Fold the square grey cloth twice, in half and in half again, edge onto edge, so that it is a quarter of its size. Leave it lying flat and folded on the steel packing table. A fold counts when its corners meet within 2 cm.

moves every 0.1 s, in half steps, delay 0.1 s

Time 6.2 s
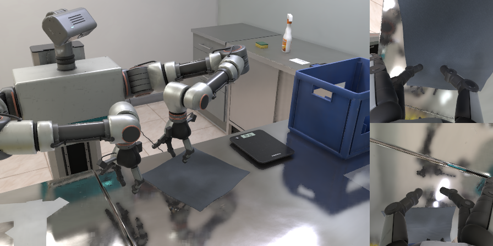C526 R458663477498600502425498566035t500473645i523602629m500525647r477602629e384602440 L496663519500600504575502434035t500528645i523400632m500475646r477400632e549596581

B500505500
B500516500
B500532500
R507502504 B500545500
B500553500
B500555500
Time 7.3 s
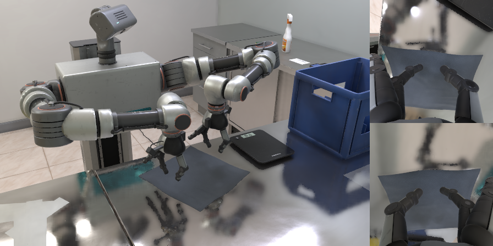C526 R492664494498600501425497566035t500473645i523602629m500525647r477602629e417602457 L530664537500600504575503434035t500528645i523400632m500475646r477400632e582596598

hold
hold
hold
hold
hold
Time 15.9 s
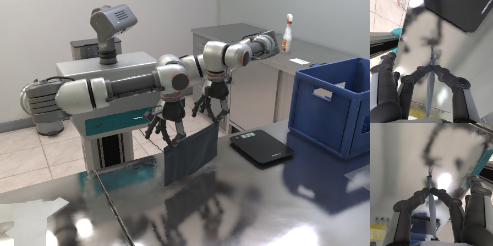C526 R491634493498600501425498566000t500488645i523582644m500504647r477582644e416587461 L528635536501600504575502434000t500513644i523422645m500497647r477423645e580586598

hold
hold
hold
hold
hold
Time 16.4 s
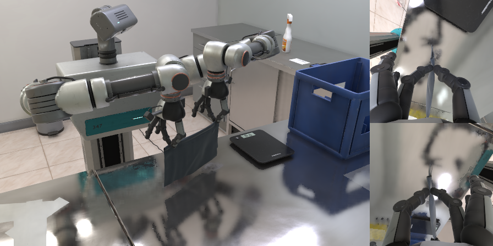C526 R491634493498600501425498566000t500488645i523582644m500504647r477582644e416587461 L528635536501600504575502434000t500513644i523422645m500497647r477423645e580586598

hold
hold
hold
hold
hold
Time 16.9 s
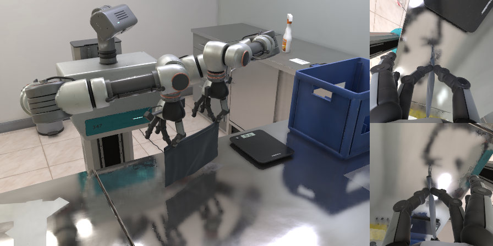C526 R491634493498600501425498566000t500488645i523582644m500504647r477582644e416587461 L528635536501600504575502434000t500513644i523422645m500497647r477423645e580586598

hold
hold
hold
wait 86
R493500494500496500500 L485500500500496500500
R487500488500490500500 L471500500500490500500
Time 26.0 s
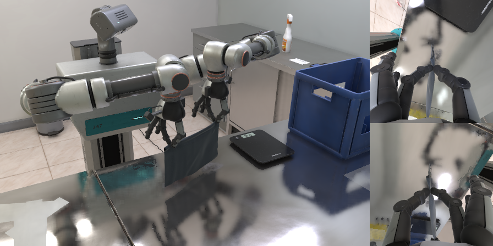C526 R491635493498600501424498565000t500488645i523582644m500505647r477582644e416587461 L528635536501600504576502435000t500513644i523422645m500497647r477423645e580586598

R477500479500482500500 L451500498500482500500
R473500471500476500500 L434500499500476500500e483464459
R470500468500474500500 L425500499499472502500e476456455
R469500470500472500500 L421500497499472502500
R471502472500472500500 L420502495499472502500
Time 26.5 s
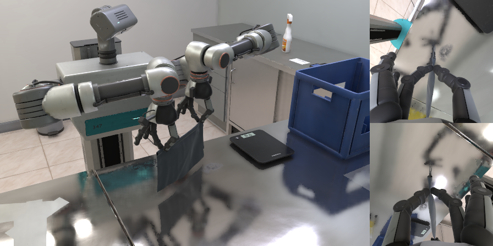C526 R484635487498600501413498549000t500488645i523582644m500505647r477582644e410588457 L512635536500600504587502451000t500513644i523422645m500497647r477423645e576578589

R471504472500472500500 L422504495499472502500
R472504475500474500500 L425504494499474502500
R477504479500476500500 L431504494499476502500
R482506484499482502500 L447504495501480502500
R492506491499488502500 L470506495501488502500
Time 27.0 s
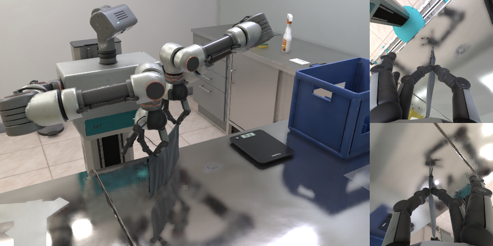C526 R477636480498600501403498526000t500489645i523582644m500505647r477582644e401591453 L492636535500600504597501474000t500512644i523422645m500497647r477423645e566567573

R515512492 L502512494499494502500
R536520490 L531520493
R552526488 L553526489e529528529
R558528488 L558530486
R548524492 L547524489
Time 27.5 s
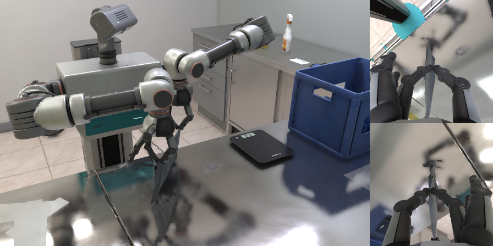C526 R485641477497600501403497522000t500489645i523582644m500505647r477582644e406594454 L497641532498600504598502478000t500512644i523422645m500497647r477423645e567569573

R533516493499500498500 L533516493
R516508496 L516506496
hold
L500500500
hold
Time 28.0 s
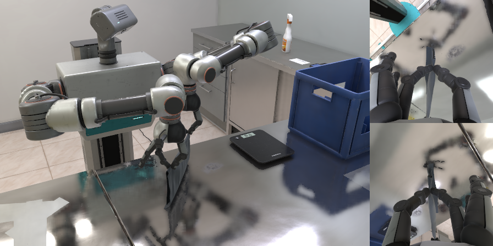C526 R491644476498600500403498522000t500489645i523582644m500505647r477582644e412596456 L503644531498600504598502478000t500512644i523422645m500497647r477423645e571574577

hold
hold
hold
hold
hold
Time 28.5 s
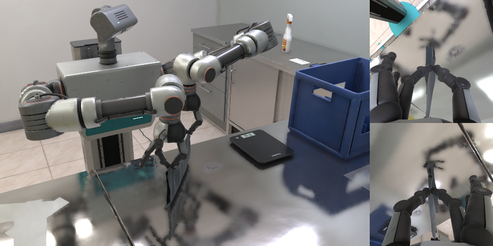C526 R491644476498600500403498523000t500489645i523582644m500505647r477582644e412596456 L503644531499600504598502478000t500512644i523422645m500497647r477423645e571574577

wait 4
L498500499
R496500499500498500500 L492500500500498500500
R492502498500494500500 L483502501500496500500
R487502496500492500500 L475502501500494500500
R486502498500492500500 L471502500500492500500
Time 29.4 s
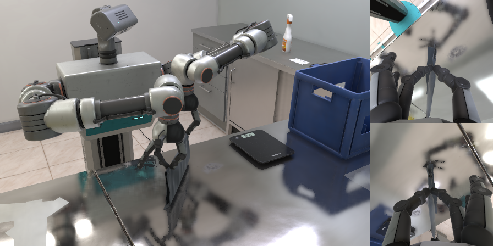C526 R490644475498600500402498520000t500489645i523582644m500505647r477582644e411596456 L501644531499600504598502480000t500512644i523422645m500497647r477423645e570573575

R488502498500494500500 L473502498500492500500
R492502498500496500500 L481502501
R496502499
hold
hold
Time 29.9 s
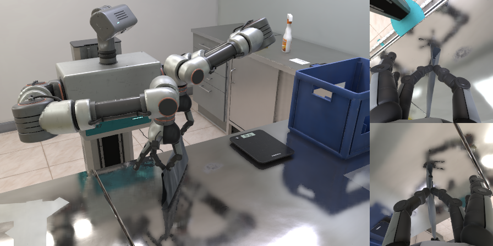C526 R487644475498600500401498516000t500489645i523582644m500505647r477582644e408596454 L496644531499600504599502484000t500512644i523422645m500497647r477423645e567570570

hold
hold
L498500499500498500500
L500500500
hold
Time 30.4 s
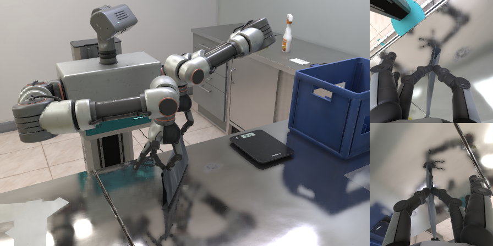C526 R487644475498600500401498516000t500489645i523582644m500505647r477582644e408596454 L496645531499600504599502485000t500512644i523422645m500497647r477423645e567570570

hold
hold
hold
hold
hold
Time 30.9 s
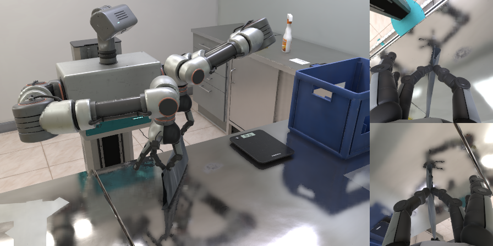C526 R487644475498600500401498516000t500489645i523582644m500505647r477582644e408596454 L496644531499600504599502485000t500512644i523422645m500497647r477423645e567570570

R504502499500504500500 L513504498500506500500
R509506498500508500500 L527508493500510500500
R518514495500508500500 L533512493500508500500
R529518494 L536516492
R536524492 L540524493
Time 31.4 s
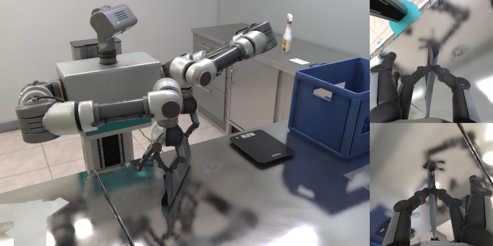C526 R490646474498600500402498521000t500489645i523582644m500505647r477582644e410597455 L501646530499600504598502480000t500512644i523422645m500497647r477423645e570573573

R542532492 L544534492
R548542492 L549540490
R553548489 L552546488e520530523
R553554489 L553554489e518532522
R553556491 L553558491e517534520
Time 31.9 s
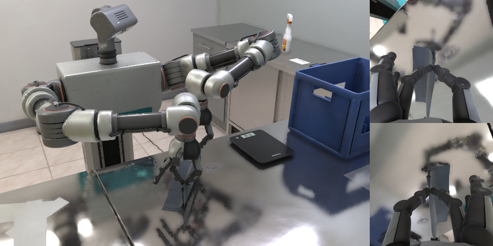C526 R503657472497600501402497521000t500489645i523582644m500505647r477582644e421602459 L514657527498600504598502480000t500512644i523422645m500497647r477423645e575582579

R549556490 L549556490
R545552490 L545550490
R536544492 L535542494
R525534495 L525532495
R511518497 L511518497
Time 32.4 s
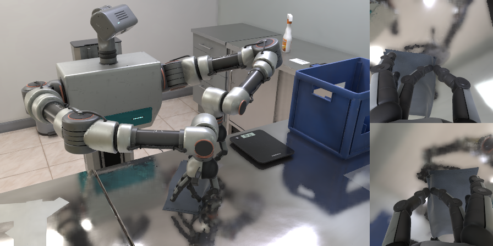C526 R515671469497600501402497520000t500489645i523582644m500505647r477582644e432611465 L526671525498600504598502480000t500512644i523422645m500497647r477423645e580591583

hold
R500500500
hold
hold
hold
hold
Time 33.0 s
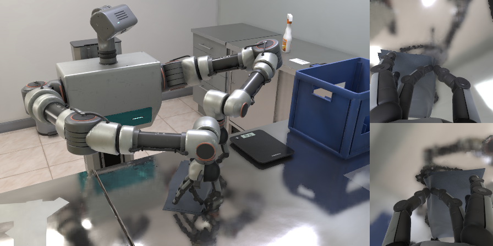C526 R516672469498600500402498521000t500489645i523582644m500505647r477582644e434612466 L527672524499600504598502480000t500512644i523422645m500497647r477423645e580592583

hold
Rt500508495i500503498m500485491r500503498 Lt500491496i500496498m500514492r500496498
Rt500496499i500510494m500502497r500510494 Lt500503499i500487493m500496498r500486493
Rt500484500i500518487m500519499r500518487 Lt500514500i500486492m500480500r500480488
Rt500481501i500517488m500523500r500517488 Lt500517501i500480486m500476500r500482489
Rt500483501i500510492m500522501r500510492 Lt500516501i500487491m500477501r500486490
Rt500491500i500506495m500511500r500506495 Li500489492m500488500
Rm500504500 Lt500504500
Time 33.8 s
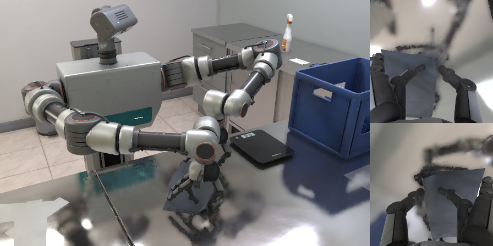C526 R515672469498600500402498521032t500474645i523600632m500524646r477600632e434612466 L527672524499600504598502480031t500525645i523403633m500476646r477401632e580592583

Li500498498m500499500
hold
hold
R498498501 L498498501i500497497
R496496501 L496496501
R491496502 L491496502
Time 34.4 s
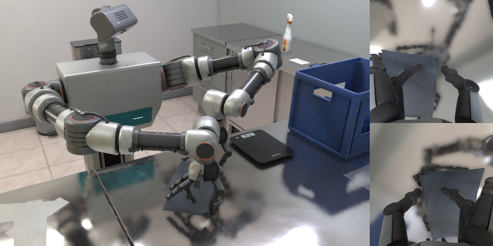C526 R515672469498600500402498520040t500470645i523602629m500528646r477602629e433612466 L527672525499600504598502480040t500529645i523400631m500472646r477398630e580592583

R487498502 L487498502
R482500503 L484500504
R482502503 L482502503
R484508504 L484508504
R487514502 L487514502
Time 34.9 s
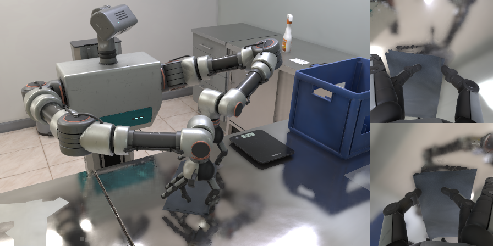C526 R511672470498600500402498521040t500470645i523602629m500528646r477602629e430612464 L523672525499600504598502480040t500529645i523400631m500472646r477398630e579591581

R493514502 L493514502
R498512501 L498514501
R500508500
L500504500
hold
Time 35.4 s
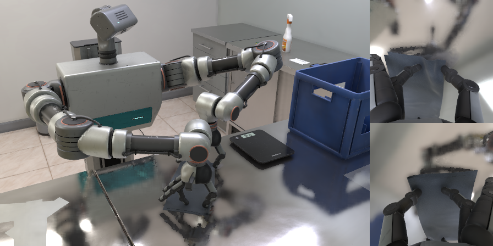C526 R510675470498600500402498521040t500470645i523602629m500528646r477602629e428613462 L521675526499600504598502480040t500529645i523400631m500472646r477398630e579592579

hold
R500496500 L500496500
R500492500 L500492500
R500484500 L500486500
R498478501500502500500 L500478500500502500500
R492474506502508501500 L506474495500508500500
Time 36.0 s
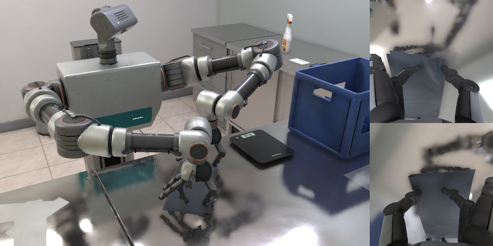C526 R510672470498600500402498521040t500470645i523602629m500528646r477602629e428612462 L521673526499600504598502479040t500529645i523400631m500472646r477398630e579592579

R484474510502518499500 L514472489498516501500e500488515
R473474519504530499500 L521472479495530503500
R466472531507542498500 L526474470493544502500
R463472541507556498500 L529474461493556504500
R462472549507564496500 L527474452493564504500
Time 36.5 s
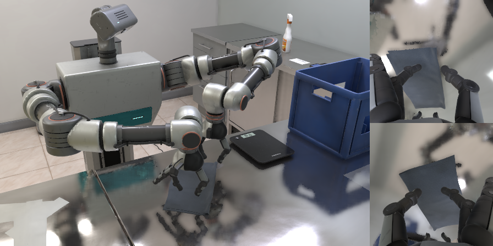C526 R503665476501600504412499547040t500470645i523602629m500528646r477602629e422609459 L526665520497600500588503453040t500529645i523400631m500472646r477398630e579590583

R467474555508568494500 L515474448490566505500
R471478556508568494500 L502476446491568508500e496500478
R475486555508568494500 L488488448493568508500e492500464
R482498553507568492500e483484495 L479500452493568508500
R494510548507568492500 L473510457495568511500
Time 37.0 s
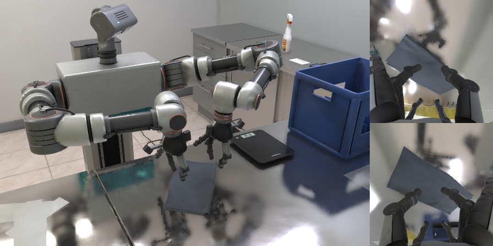C526 R496660491511599506457499590040t500470645i523602629m500528646r477602629e413605455 L527660506489599498543503410040t500529645i523400631m500472646r477398630e579592578

R504516543505566491500 L472516460497566511500
R511516534502560494500 L474518469498560508500
R512514524501550496500 L477514479497550503500
R512510516501536498500 L483510487498536501500
R508506509500522500500 L488506492500522500500
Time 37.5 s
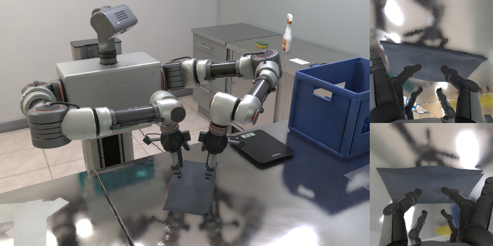C526 R497663500519598500511498599040t500470645i523602629m500528646r477602629e415602456 L520663498482598504488502401040t500529645i523400631m500472646r477398630e576597565

R503502503500510500500 L493504496500510500500
hold
R500500500
hold
R500502500
R501512498502500501500 L501512498
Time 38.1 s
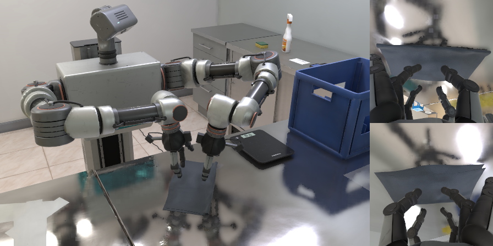C526 R498664501519598498518498598040t500470645i523602629m500528646r477602629e417601457 L519664497482598505482502402040t500529645i523400631m500472646r477398630e575597563

R501526496 L501526496
R502536494 L501536496
R502540494 L503538497e500510494
R502536499 L502534499
R500528500 L500526500
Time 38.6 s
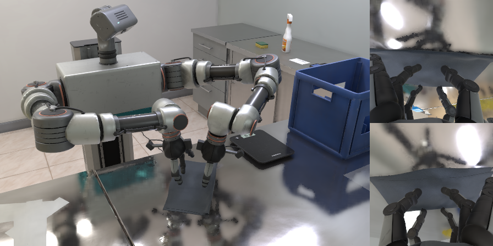C526 R498671500518598499518498598040t500470645i523602629m500528646r477602629e417605457 L519671496482598506482502402040t500529645i523400631m500472646r477398630e575600561

R500518500 L500518500
R500510500 L500510500
L500506500
hold
Rt500500501
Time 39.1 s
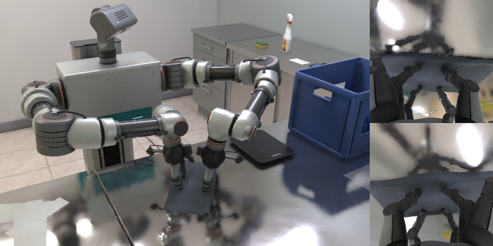C526 R498675500519598499518498598040t500470644i523602629m500528646r477602629e418607457 L519675496482598505482502402040t500529645i523400631m500472646r477398630e575602561

Lt500501501
Rt500502501m500498500 Lt500498500i500498498m500502500
R500506500t500504500m500495500 Lt500496500m500504500
Rt500505500
R500506500t500505500m500495500 Lt500496500m500504500
Rt500505500m500495500 L502506501t500496500m500504500
R500504500t500505500m500495500 Lm500504500
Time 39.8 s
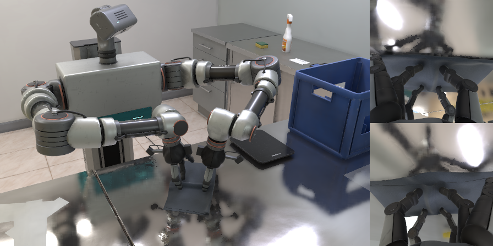C526 R498675500519598498518499598033t500473645i523602629m500523646r477602629e418607457 L519675496482598505482501402032t500526644i523400632m500476646r477398630e575602561

Rt500505500m500495500 Lt500496500m500504500
R502504501t500505500m500495500 Lm500504501
Rt500505500m500495500 Lt500496501m500504501
Rt500505500m500495500 Lm500504501
R502506501t500505500m500495500 L500508500t500496501m500505500
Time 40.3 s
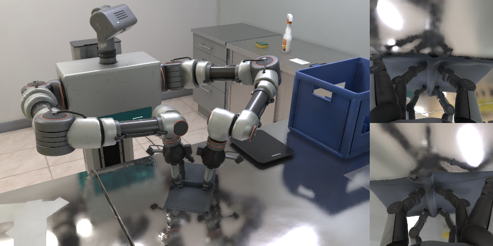C526 R498675500519598498518498598020t500478645i523602629m500516647r477602629e418607457 L519675496482598505482501402023t500521645i523400632m500481647r477398630e575602561

Rm500495500 L500508500t500496500m500505500
R500504500t500504500m500495500 Lt500495500m500505500
Rt500504500m500495500 Lt500496500m500505500
Rt500504500m500495500 Lt500496500m500505500
R502506501t500504500m500495500 L502506501t500496500m500505500
